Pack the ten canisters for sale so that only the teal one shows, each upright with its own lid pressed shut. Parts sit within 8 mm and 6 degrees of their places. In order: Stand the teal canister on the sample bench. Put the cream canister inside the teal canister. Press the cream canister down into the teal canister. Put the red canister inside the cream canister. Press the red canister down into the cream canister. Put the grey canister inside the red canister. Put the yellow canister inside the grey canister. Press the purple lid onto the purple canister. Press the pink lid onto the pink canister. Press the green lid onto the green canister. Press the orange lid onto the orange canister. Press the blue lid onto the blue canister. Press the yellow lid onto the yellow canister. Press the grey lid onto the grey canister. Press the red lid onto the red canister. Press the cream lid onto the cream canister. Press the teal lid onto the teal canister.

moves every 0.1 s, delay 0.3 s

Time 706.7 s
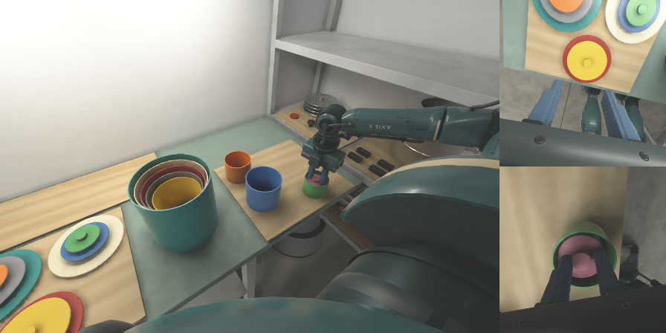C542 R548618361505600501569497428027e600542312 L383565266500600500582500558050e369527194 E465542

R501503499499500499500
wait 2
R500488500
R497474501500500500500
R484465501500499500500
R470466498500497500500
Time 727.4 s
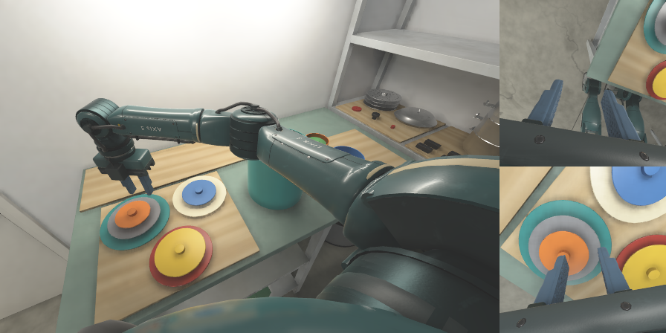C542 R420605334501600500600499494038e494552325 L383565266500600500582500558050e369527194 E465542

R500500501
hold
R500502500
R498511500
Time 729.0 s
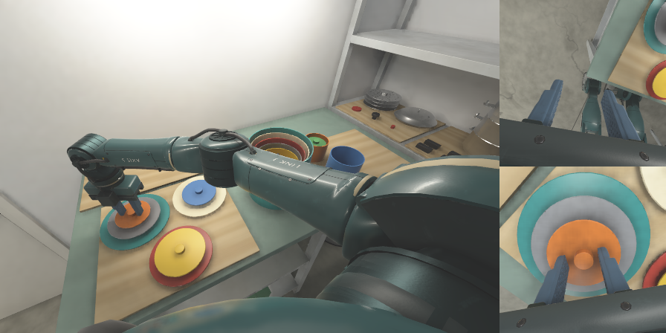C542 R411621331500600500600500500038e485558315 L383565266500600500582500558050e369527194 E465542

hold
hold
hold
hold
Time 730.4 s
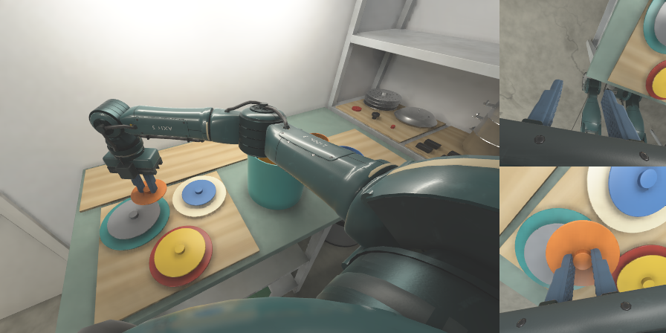C542 R428604340499600501600501494022e503551331 L383565266500600500582500558050e369527194 E465542

R544473528500504500500
R544474528500505499500
R546475526500505499500
R548475525500504500500
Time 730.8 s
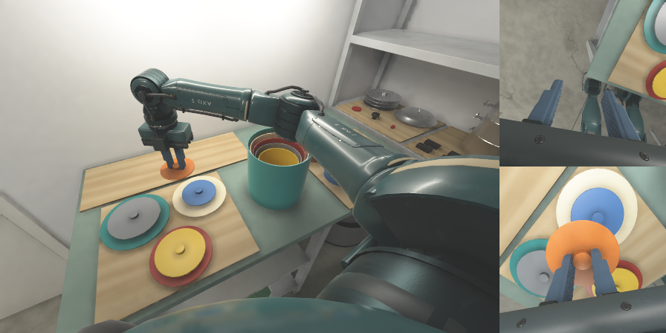C542 R447593352500600500599500488022e520548338 L383565266500600500582500558050e369527194 E465542

R549479526500504500500
R549483528500505499500
R550489529500505499500
R551494528500505500500
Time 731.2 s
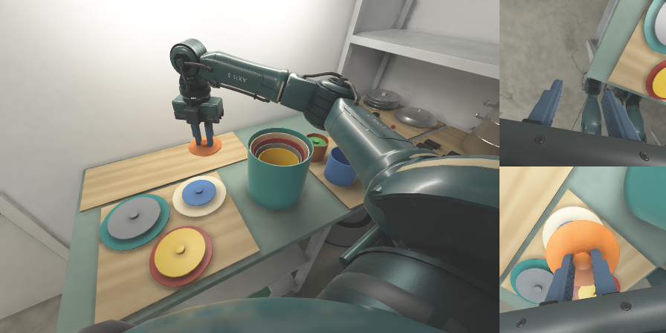C542 R466582363500600501598500481022e537543341 L383565266500600500582500558050e369527194 E465542

R551497528500505500500
R550499527500505500500
R549499528500505500500
R550499529500505500500
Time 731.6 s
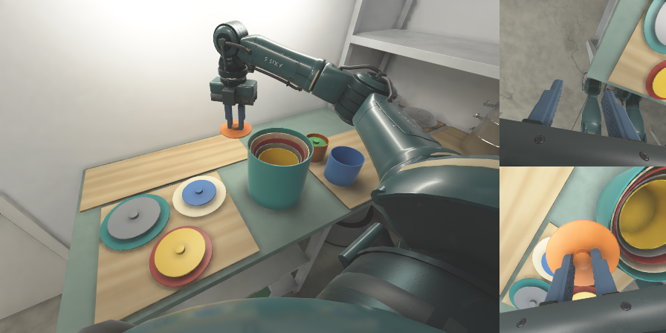C542 R487577375500600501597500474022e551541340 L383565266500600500582500558050e369527194 E465542

R550500529500505499500
R551502529500505499500
R550507528500505500500
R548513528501505500500
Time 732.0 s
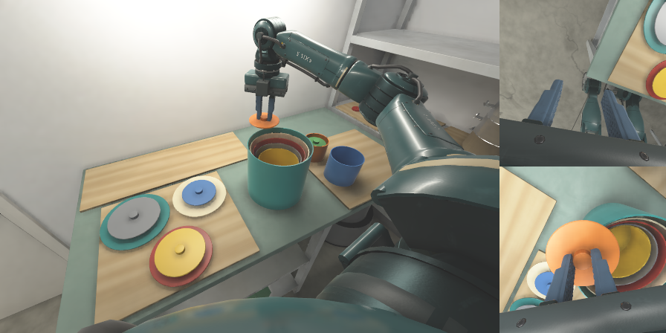C542 R508576387500600500595500467022e562541337 L383565266500600500582500558050e369527194 E465542

R543523526501505499500
R537531524501504499500
R533539521500503499500
R530542518500503500500
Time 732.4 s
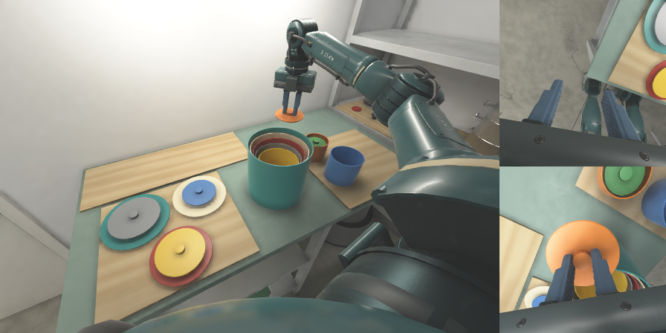C542 R529579399500600500592500461022e567541336 L383565266500600500582500558050e369527194 E465542

R525536513
R520526509501502500500
R510513504
R503504501
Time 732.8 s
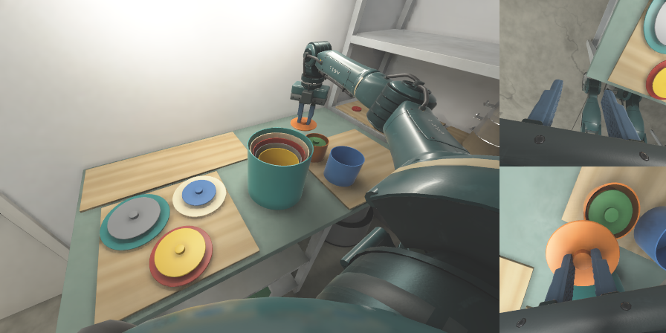C542 R544594408500600500590500456022e565544336 L383565266500600500582500558050e369527194 E465542

R500500500
hold
R502500500
R510501497
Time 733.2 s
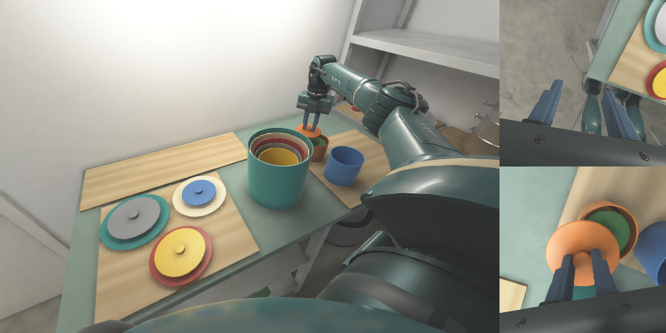C542 R550601410500600500589500454022e564547336 L383565266500600500582500558050e369527194 E465542

R520503494
R522507494
R517510496
R508514497
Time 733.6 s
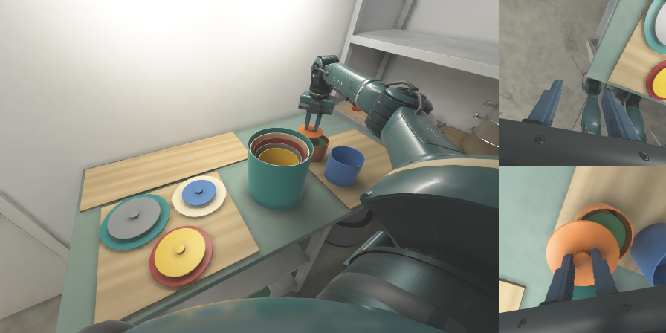C542 R553601410500600501589500454022e565547336 L383565266500600500582500558050e369527194 E465542

R503516497
R501513499
R501509500
R500508501
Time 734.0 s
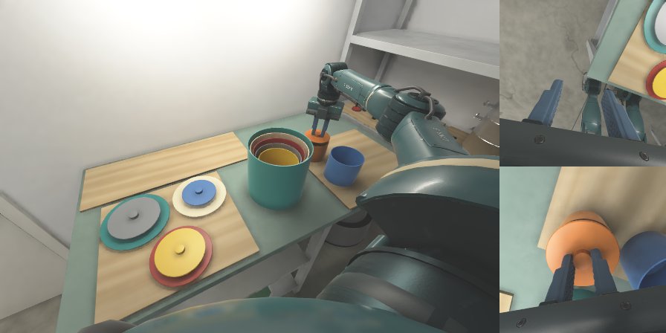C542 R558606408500600500589500454022e570548334 L383565266500600500582500558050e369527194 E465542

R501510500
R501510500
hold
hold
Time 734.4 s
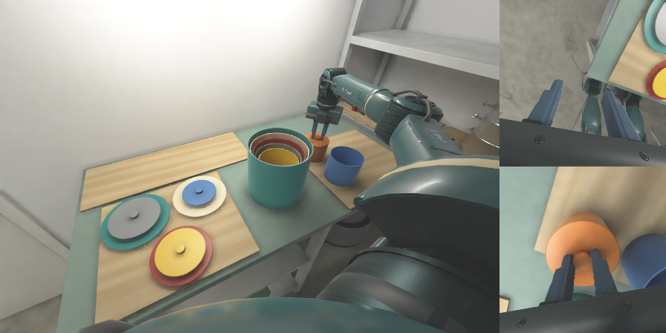C542 R559609408500600501589500454022e570550334 L383565266500600500582500558050e369527195 E465542

R501489500
R502469499
R503452496501501500500
R503447490501502500500
R508450485500502500500
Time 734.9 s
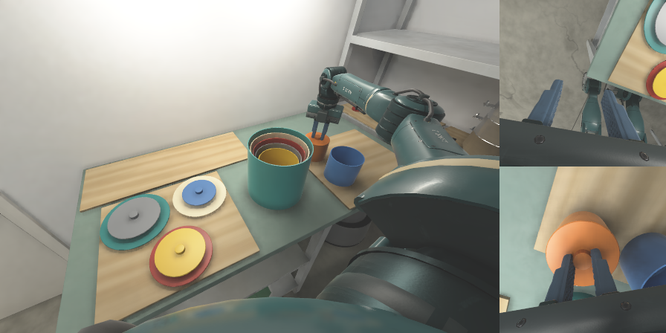C542 R559606407500600500589500454022e570549333 L383565266500600500582500558050e369527194 E465542

R513456480499502500500
R518467471500504500500
R521479463500507501500
R525490457500508501500
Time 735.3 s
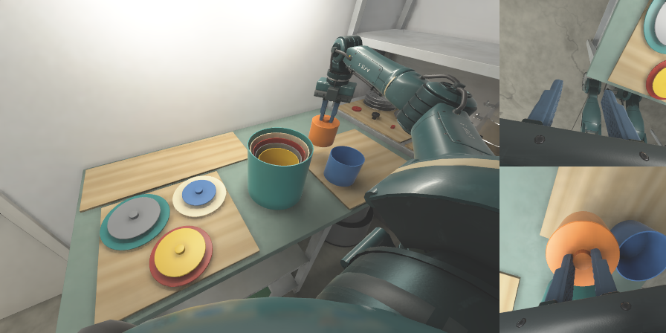C542 R562586403501600501588500452022e577543331 L383565266500600500582500558050e369527194 E465542

R525495456499508500500
R521498462499507500500
R515498472499505500500
R508499485
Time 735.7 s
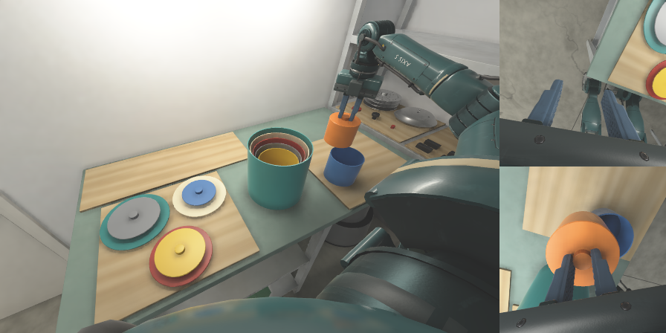C542 R571578387500600502583501444022e593540319 L383565266500600500582500558050e369527194 E465542

hold
R500500500
hold
hold
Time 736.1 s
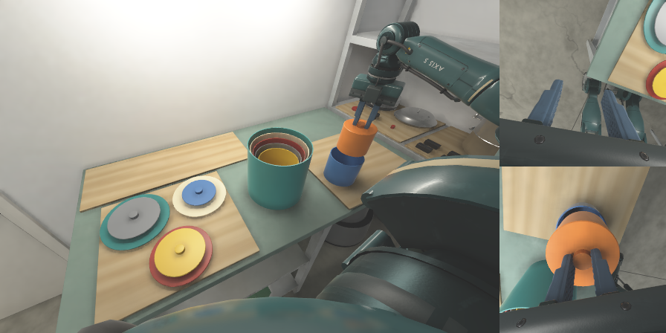C542 R576578377501600501579500439022e602538309 L383565266500600500582500558050e369527194 E465542

R499510500
R498522500
R498531500
R498533500
R498535499
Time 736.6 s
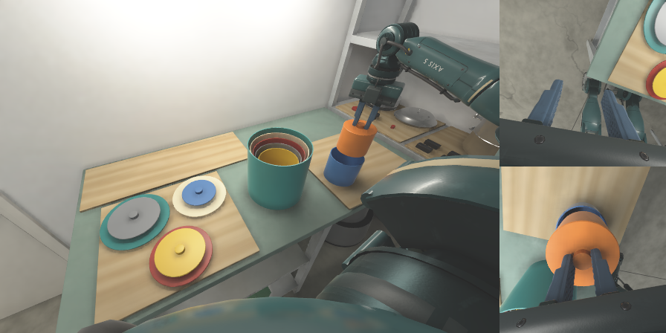C542 R576579378501600501579500439022e602538308 L383565266500600500582500558050e369527194 E465542

R499534499
R499533499
R500530500
R500523500
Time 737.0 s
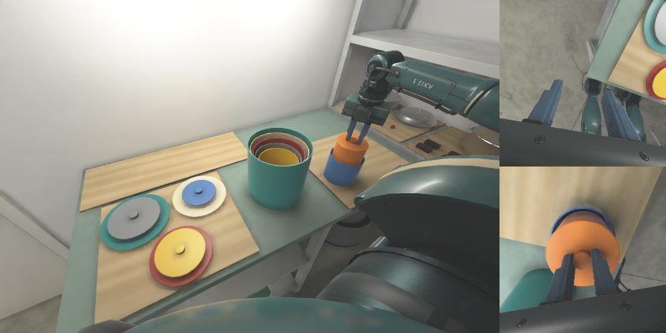C542 R575594378501600500579500439022e603538307 L383565266500600500582500558050e369527194 E465542

R500514500
R500506500
R500502500500500500515
R500500500500500500505
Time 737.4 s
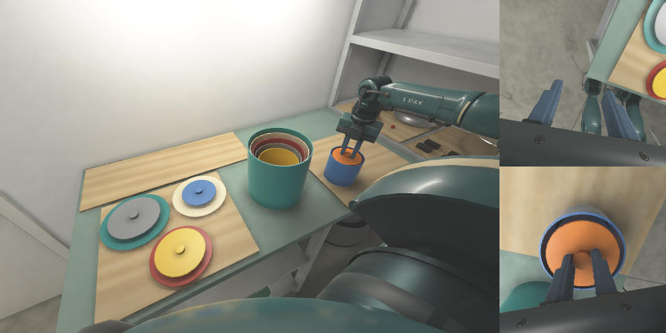C542 R575606377501600500579500439022e602539308 L383565266500600500582500558050e369527194 E465542

R500499500
hold
hold
hold
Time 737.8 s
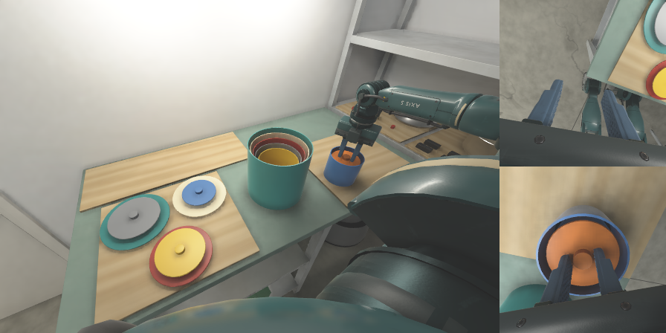C542 R575608378501600501579500439027e602539309 L383565266500600500582500558050e369527194 E465542

R498486500
R495472500
R485465498
R475465496500499500500
R464465494500498500500
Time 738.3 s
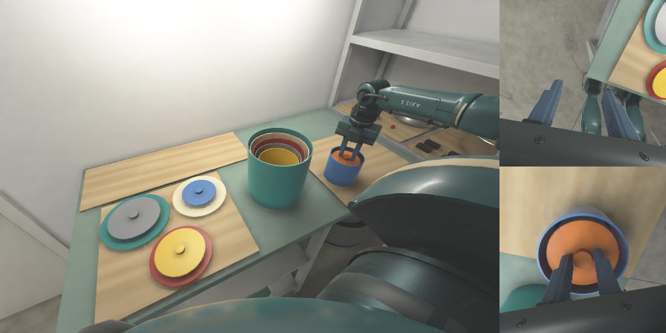C542 R575606378501600500579500439027e602539308 L383565266500600500582500558050e369527194 E465542

R458466493500498500512
R453471492
R451476492499499500500
R450483491499498500500
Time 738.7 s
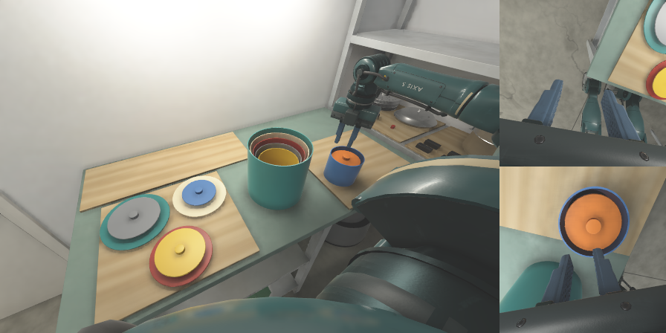C542 R565591376501600501580500440027e601539310 L383565266500600500582500558050e369527194 E465542

R450489490e480500520 Le500501500
R449495489500498500500
R448497490
R447500488500498501500
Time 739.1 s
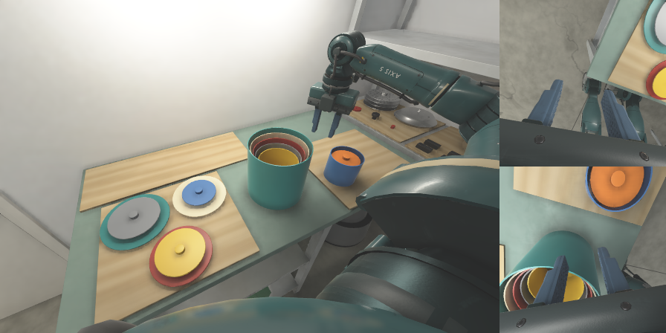C542 R545581372501600501582500442039e594541318 L383565266500600500582500558050e369527194 E465542

R446499487500498501500
R446499486
R446499488500498500500e462499521
R447501491e460497519
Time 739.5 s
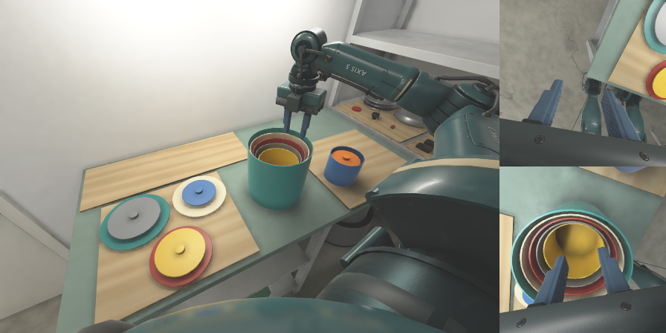C542 R523579368501600501583500444039e584541327 L383565266500600500582500558050e369527194 E465542

R447504493500498500500
R447510493
R448516492500498501500
R453524492
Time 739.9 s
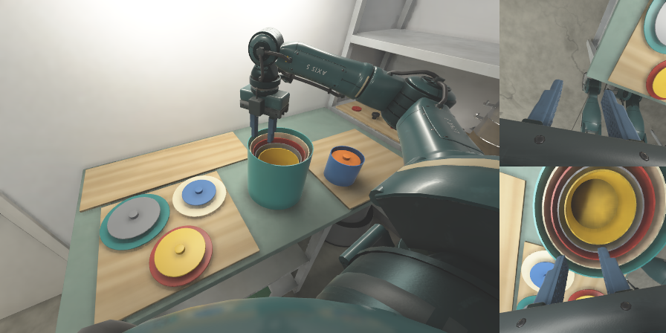C542 R501579363501600501584499446039e568541335 L383565266500600500582500558050e369527194 E465542

R458530493500499500500
R461536494500499500500
R462539493500498501500
R463540492
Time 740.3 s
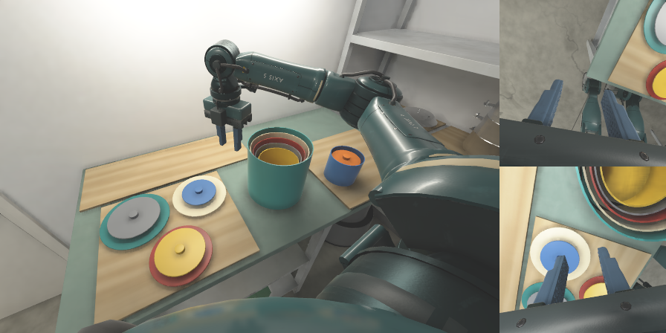C542 R479585359501600500586500448039e550544340 L383565266500600500582500558050e369527194 E465542

R464538491
R470531493500499500500
R479523496
R489512499
